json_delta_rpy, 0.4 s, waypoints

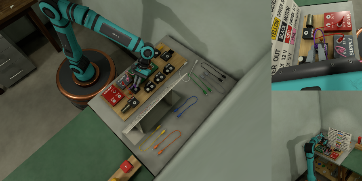R 613 238 73, 27 -59 -76, -91 -43 0, 11. Camera 1059 23 1019, -39 18 -90, 55 84 -7

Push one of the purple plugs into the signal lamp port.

{"arm": {"position": {"x": 0.0, "y": -0.6, "z": -7.9}, "rotation": {"roll": -1.3, "pitch": -1.1, "yaw": 0.0}, "grip": 0.00}}
